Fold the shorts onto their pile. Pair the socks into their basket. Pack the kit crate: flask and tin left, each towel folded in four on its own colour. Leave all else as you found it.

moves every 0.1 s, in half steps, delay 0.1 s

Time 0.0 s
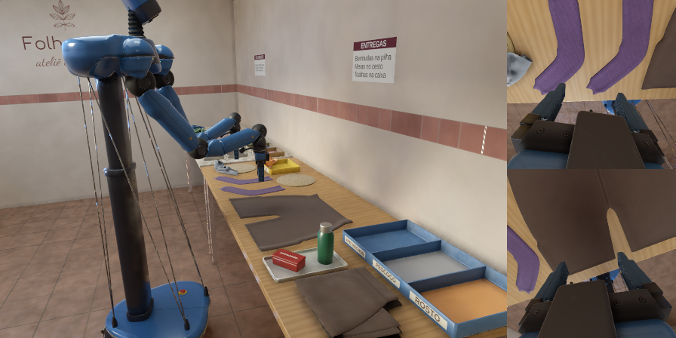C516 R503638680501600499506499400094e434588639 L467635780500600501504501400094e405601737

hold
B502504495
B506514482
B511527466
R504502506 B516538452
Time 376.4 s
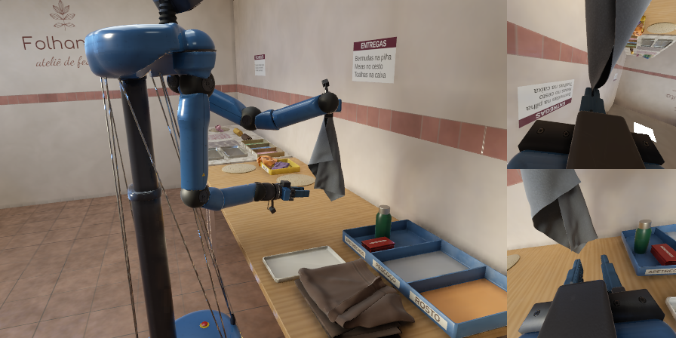C516 R551635619591517538539499408036e446605538 L578549642523521595403499523002e495554617

hold
hold
hold
hold
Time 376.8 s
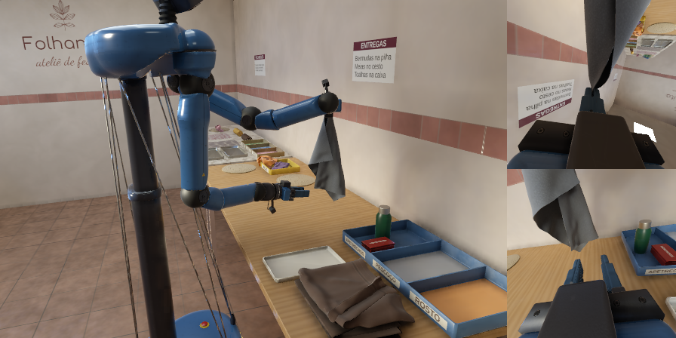C516 R551635619591517538539499408036e446605538 L578549642523521595403499523002e495554617

hold
hold
hold
hold
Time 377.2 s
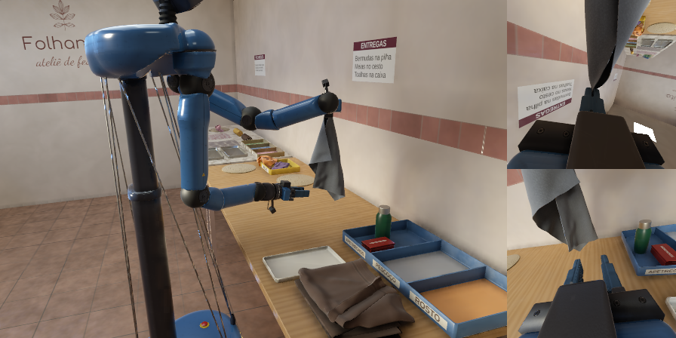C516 R551635619591517538539499408036e446605538 L578549642523521595403499523002e495554617

hold
hold
hold
hold
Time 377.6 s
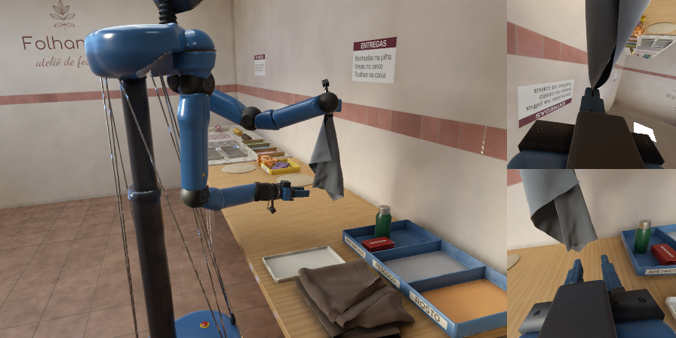C516 R551635619591517538539499408036e446605538 L578549642523521595403499523002e495554617

hold
hold
hold
hold
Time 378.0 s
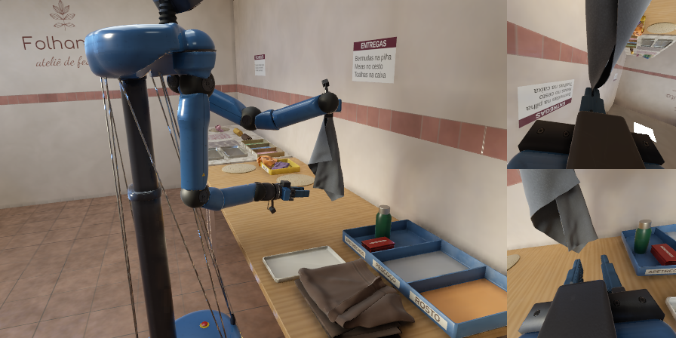C516 R551635619591517538539499408036e446605538 L578549642523521595403499523002e495554617

hold
hold
hold
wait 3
R502500506500502500503
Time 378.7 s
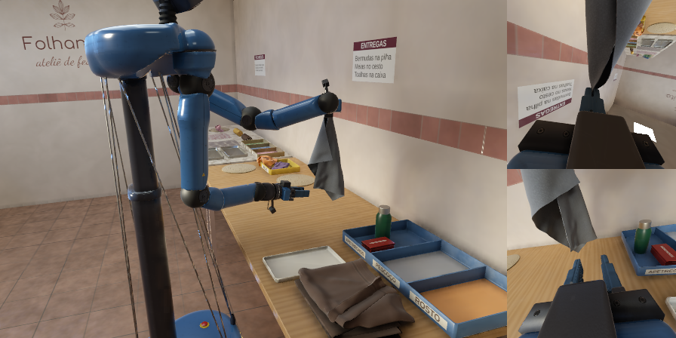C516 R551635619591517538539499408036e446605538 L578549642523521595403499523002e495554617

R503500514500506500500
R505500520500508500500
R506498524500508498497
R508498529500510498500
